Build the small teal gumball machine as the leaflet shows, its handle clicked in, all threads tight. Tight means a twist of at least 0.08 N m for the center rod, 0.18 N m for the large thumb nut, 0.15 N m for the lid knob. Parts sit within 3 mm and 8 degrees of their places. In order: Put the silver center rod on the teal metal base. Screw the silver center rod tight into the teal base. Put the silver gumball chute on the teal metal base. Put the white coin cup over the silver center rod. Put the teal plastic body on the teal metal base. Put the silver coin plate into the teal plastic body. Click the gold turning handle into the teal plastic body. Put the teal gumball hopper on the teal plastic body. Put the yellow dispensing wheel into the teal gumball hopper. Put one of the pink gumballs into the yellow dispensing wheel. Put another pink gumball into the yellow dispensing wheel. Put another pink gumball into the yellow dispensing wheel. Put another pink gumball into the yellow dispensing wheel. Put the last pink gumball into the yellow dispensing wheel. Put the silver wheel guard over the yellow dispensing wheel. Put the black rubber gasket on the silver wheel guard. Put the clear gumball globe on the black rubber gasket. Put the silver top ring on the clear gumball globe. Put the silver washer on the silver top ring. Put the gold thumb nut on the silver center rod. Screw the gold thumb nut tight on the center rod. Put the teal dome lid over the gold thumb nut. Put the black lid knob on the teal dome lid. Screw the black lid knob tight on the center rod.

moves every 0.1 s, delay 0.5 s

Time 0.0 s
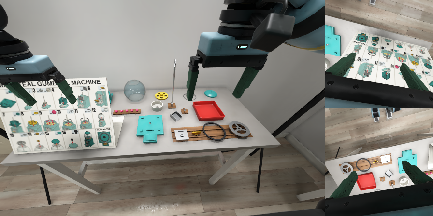C542 R532541305500600500400500492110e600521294 L416554316500600500400500492110e380498248

hold
L499500501501500500500
L497499502503500500500
L494499503506500500500
L492498505509500501500
L489497507512500501500
L487496509514500501500
L486496509515500501500
L485496509516500502500
L485496510516500502500
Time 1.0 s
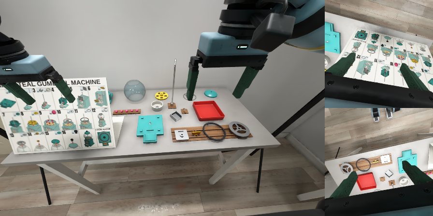C542 R533541305500600500400500492110e600521294 L414554318499600508400500493110e378499245

L485495510516500501500
L485495510516500501500
L485495509516500501500
L486495509516500501500
L486495509516500501500
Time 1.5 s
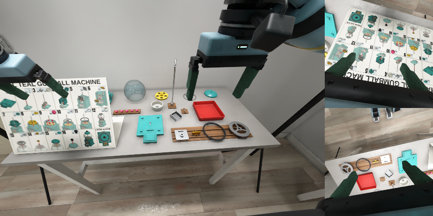C542 R533541305500600500400500492110e600521294 L406551323497593536400500493110e370504236

L486495509515500502500
L485494508515500502500
L486494507515500501500
L489495506513500501500
L492496505510500501500
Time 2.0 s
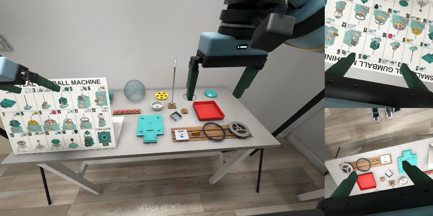C542 R533541305500600500400500492110e600521294 L398549328496578563400500493110e363513227

L494498504507500500500
L496499502
hold
hold
L501500500
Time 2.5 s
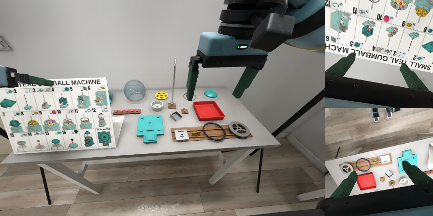C542 R533541305500600500400500492110e600521294 L392546332494560580400500493110e359524221

L504503499
L508506498
L513510496
L519513493
L524517491
L528519491
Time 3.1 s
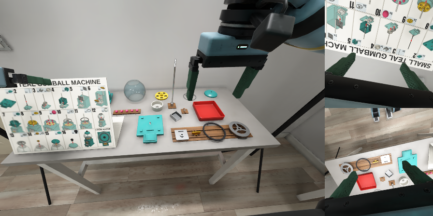C542 R533541305500600500400500492110e600521294 L391546332494558581400500493110e358525220

L526518492
L522515493
L516511495500500500500
L509506497
L504503498
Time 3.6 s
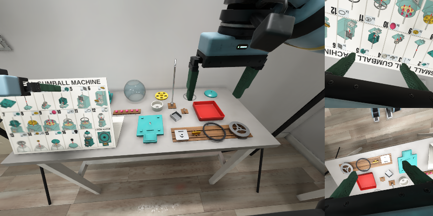C542 R533541305500600500400500492110e600521294 L401553329494558581400500493110e359524223

hold
L500500500
hold
hold
R500498500 L500501500
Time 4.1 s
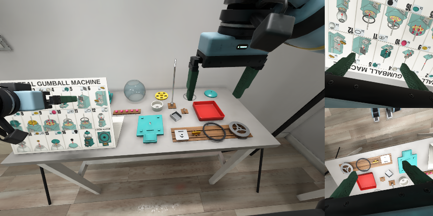C542 R532541305500600500400500492110e600521294 L410559326494558582400500492110e360521226

R500494499e500494499 Le499499502
R500490499 L500502500e500494502
R500487500501500500500e500486496 Le501488502
R500486500e500485496 L500503500e501486502
R500481499e500480495 Le502481502
R500481499e500480494 Le503479503
R500479500e499480494 L500502500e503479504
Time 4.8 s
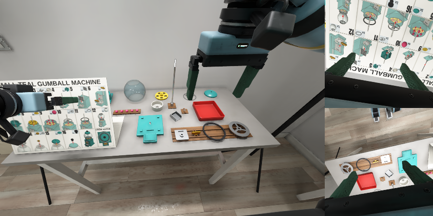C542 R532541306500600500400500492110e600521294 L410561327494557582400500492110e360522227

R500479500501500500500e499479493 Le504477505
R500480500e500479491 Le505475505
R500482500e499480491 Le506476505
R500483500e499482491 L500500500e506479504
R500487500e498486492 Le506483504
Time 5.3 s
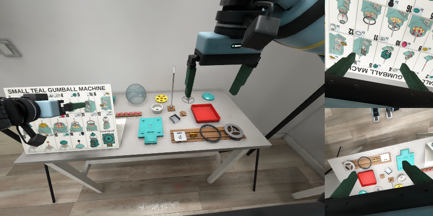C542 R532541310500600501400500492110e599521296 L410571332494557582400500492110e361522233

R500488501e498487492 L500498500e505485502
R500492501499500500500e498491493 L500499499e504489501
R500497501 L500500499
R500499502499500500500
R500502502
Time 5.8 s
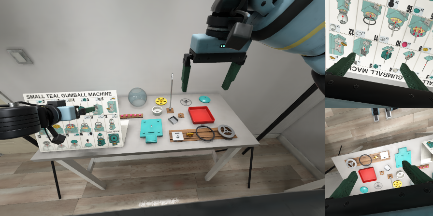C542 R531543320500600502400500492110e598523301 L409584341494558582400500492110e363523245

hold
hold
hold
hold
hold
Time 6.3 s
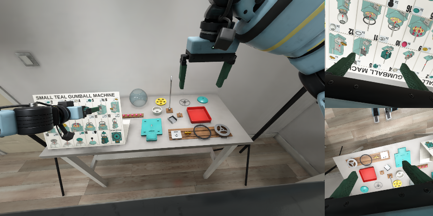C542 R531546326500600499400500492110e596526305 L408589346494558581400500492110e363525251

L498499499500499500500e501497499
L494499498500498500500
L490499497501498500500
L486503495500497500500e497501493
L483499495500495500500
L481499494499494500500
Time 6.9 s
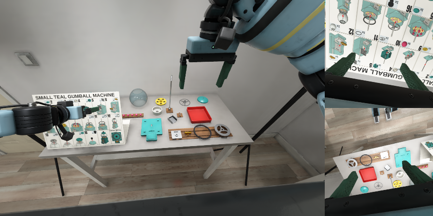C542 R531546326500600500400500492110e596526305 L408589346493558581400500492110e364525251

L478498492500494500500e495501485
L476501489500493499500
L475503488499493499500e494504483
L474507487498492498500
L475505486499492497500e494509481
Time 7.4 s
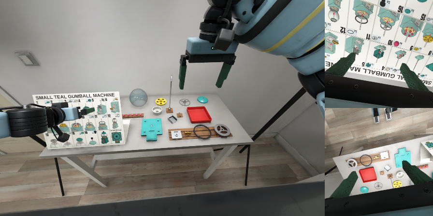C542 R531546325500600500400500492110e596525304 L401589344488558581401500486110e362525245

L477507484499491497500
Re500499500 L478510483498491496500e495512482
L481515482497492495500e494516482
L485515483498492494500e494520482
L490516483498492493500
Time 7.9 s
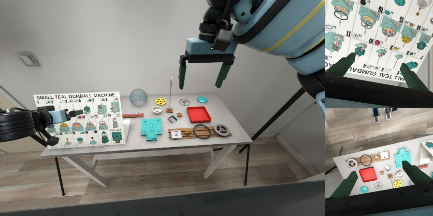C542 R531546326500600500400500492110e596526305 L388591339479560578404502473110e358529236

L495522483497493493500e496524486
L502523486497495492500
L509524489497496491500e499527492
L515525491497497490500e500532495
L522525493497499490500e504547495
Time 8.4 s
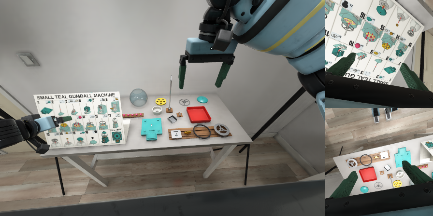C542 R531546327500600500400500492110e596526305 L377599329474566571411511456110e355540227

L530522497497501490500e503533503
L540521499496503489500e504526511
L547525500495504488500e506530516
L550518504497506490500e508530518
L553515503497508491500e509527521
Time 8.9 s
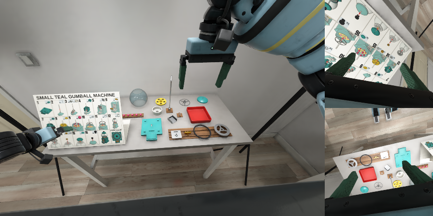C542 R531546325500600499400500492110e596525304 L381611321479573565417522449110e355556220

L557510503497510492500e510525525
L558506503497511493500e512521529
L559503503497512494500e513517532
L560500501498514496500e514513534
R500501500 L559498498498515497500e515510535
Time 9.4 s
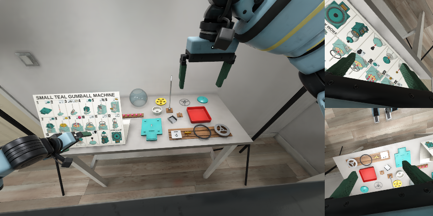C542 R531546326500600500400500492110e596525305 L405622323499579561418534454110e359572230

L556495496498515499500e516506536
L552495494499515500500e517501536
L550495492499516502500e517497536
L544495490499515503500e518494535
L540495489500515504500e518491534
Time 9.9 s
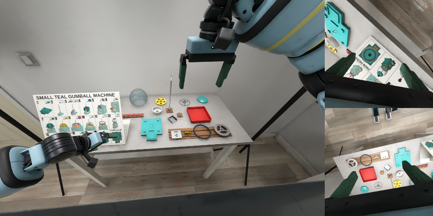C542 R531546326500600500400500492110e596525305 L437624323521581554413541472110e366581247

L535496488500515506500e517488532
L529496488501514507500e517486530
L524497488501513507500e517484527
L519500488501512508500e516483525
L516499489502511508500e516481523
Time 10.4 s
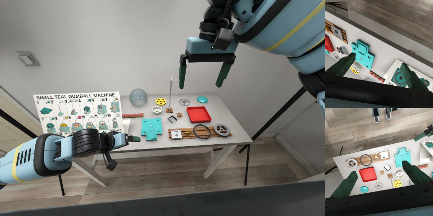C542 R531546326500600500400500492110e596525305 L464621319532583545407538497110e376579267

L512500490501510508500e515482520
L508501492501509508500e514482517
L505501493502509508500e513483515
L503501494502508508500e512484513
L502501495501506507500e511486511
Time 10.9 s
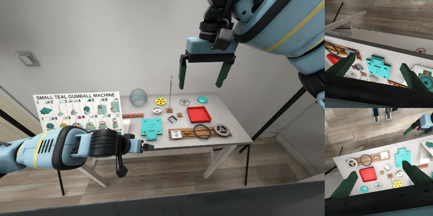C542 R531546326500600500400500492110e596525305 L478620313531587539405524521110e386570282

L501500497501505506500e510486509
L500501497501504505500
L499501498501503504500e506491505
L499501498501502503500
L499500499501501502500
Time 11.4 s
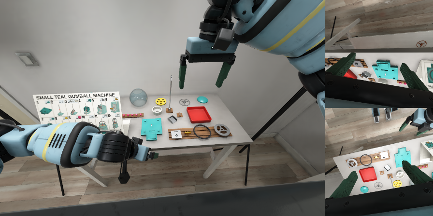C542 R531546326500600500400500492110e596525305 L482621309524590538408509537110e392561290

L499501499500501501500
L500500500
hold
hold
hold
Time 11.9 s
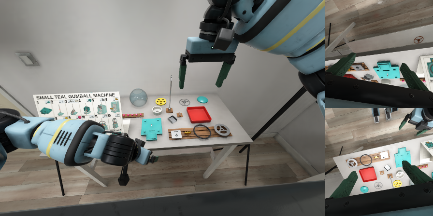C542 R531546326500600500400500492110e596525305 L481621307519590538410501543110e395558292

B508500500
B521500500
B536500500
B549500500
B555500500
B554500500
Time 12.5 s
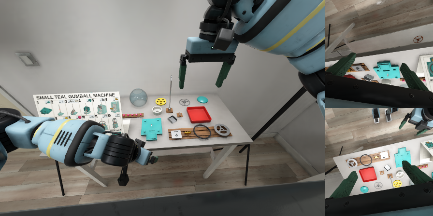C542 R531546326500600500400500492110e596525306 L481621308519591538410500543110e395558294

B548500501
B537500501
B523500500
hold
hold
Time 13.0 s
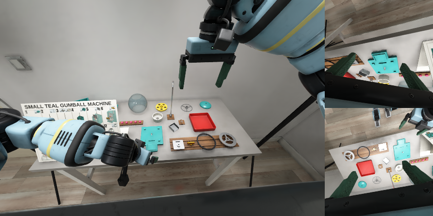C542 R531546326500600500400500492110e596525307 L481621307519591538410500543110e395558294

hold
hold
hold
hold
hold
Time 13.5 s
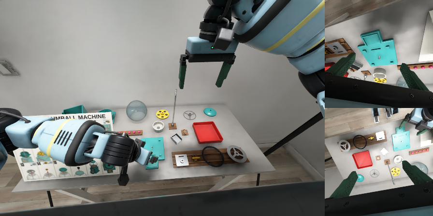C542 R531546326500600499400500492110e596525303 L481621307519591538410501543110e395558291

hold
hold
hold
R499502504500498500497
R497503507500496500488e498496500
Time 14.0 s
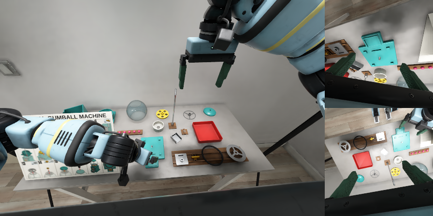C542 R531546326500600500400500492110e596525304 L481621307519591538410500543110e395558292

R495506512500493500500e497493499
R494508518500490500489e495492500
R492510524500488500500e491491500
R491512527500486500488e488490501
R490510528501484500500e486488501
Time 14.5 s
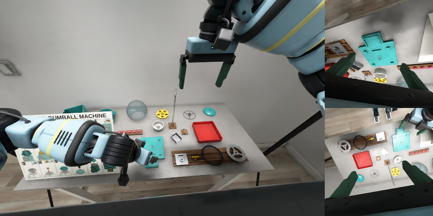C542 R531546327500600500400500490100e596525305 L481621307519591538410500543110e395558292

R491513529500484500489e484496504
R491512529500485500500
R490512528501485501488
R490515528501485500500
R491511527501485500492
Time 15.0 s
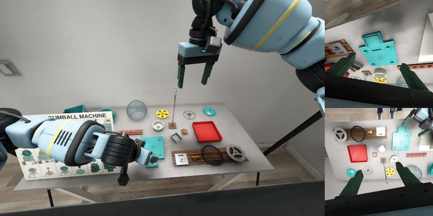C542 R526552341501600499406500466074e590520305 L481621307519591538410500543110e395558292

R492510524500487500500
R493508521500489500497
R495506515501492500500e486511505
R497504509501495500500e491516506
R499502504
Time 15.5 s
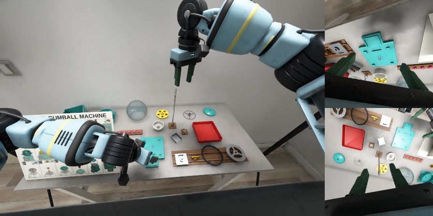C542 R522558355500600500418500443045e579523309 L481621308519591538410500543110e395558292

hold
R500499500
hold
hold
hold
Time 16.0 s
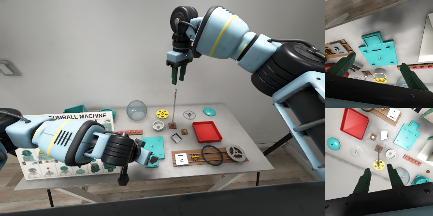C542 R519562363500600499428500430040e572529312 L481621307519591538410500543110e395558292

R500501500500501500503
R499502501500504500497
R499505502500508500500
R499508502500510500491
R499510502500512500500
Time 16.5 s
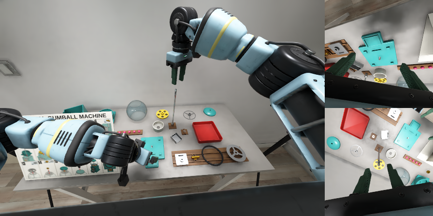C542 R519562363500600500428500430040e572528312 L481621307519591538410500543110e395558292

R500511502500514500500
R500515502500512500500
R500519502500509500497
R499522501500506500500
R499524501
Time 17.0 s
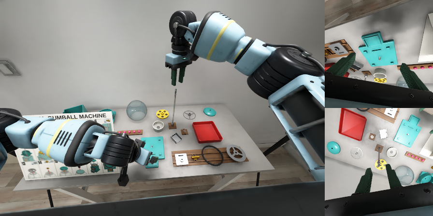C542 R518566364500600500417500444034e572530312 L481621307519591538410500543110e395558292

R500524500500501500500
R501520500
R501515500
R500510500
hold
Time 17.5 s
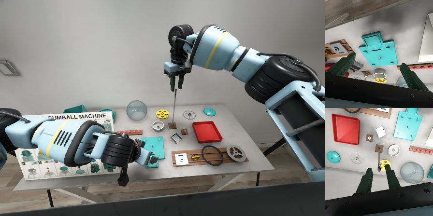C542 R518576365501600500411500455031e573535313 L481621307519591538410500543110e395558292

hold
R500500500
hold
R500500500500500500469
hold
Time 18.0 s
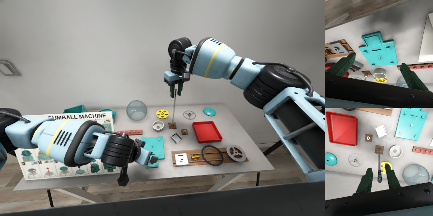C542 R518583365501600500410500456031e574539313 L481621307519591538410500543110e395558292

hold
hold
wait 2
R501498500
R501496500
R500492500
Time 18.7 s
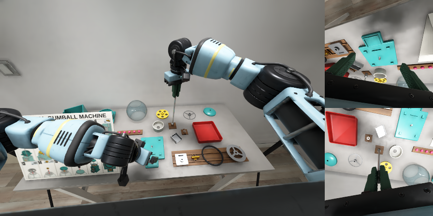C542 R518583365500600500410500455007e574539313 L481621307519591538410500543110e395558292

R500488500
R499485499
R498482498
R495482494500499500500
R491484489500497500500
R486487483500495500500
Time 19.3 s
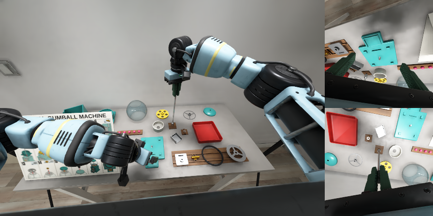C542 R518580365500600500410500455007e574538313 L481621307519591538410500543110e395558292

R482490477500492500500
R479494473500490500500
R477497471500488500500
R477499470500487500500
R477501469500486500500
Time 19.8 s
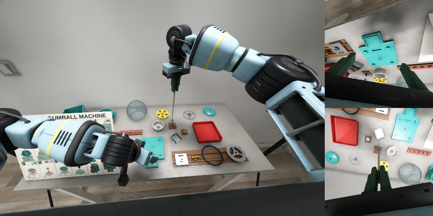C542 R513571359500600500413500450007e573533313 L481621307519591538410500543110e395558292

R477501469499486500500
R476500469499487500500e490492499
R478500472500488500500
R480502474500489500500
R482505478500491500500
